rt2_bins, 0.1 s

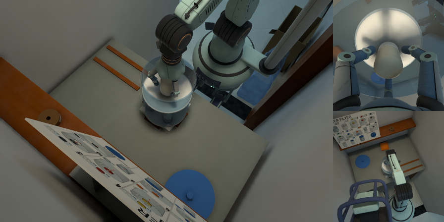R 346 -38 204, 0 0 -100, -52 85 0, 66, tips 0 -41 146, 36 21 146, -36 20 146. Base. Camera 713 192 916, -36 -22 -91, -62 79 6

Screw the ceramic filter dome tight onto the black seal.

0 128 128 128 128 128 170 167 128 133 128 124 126 128 132 126 128 128 128 128
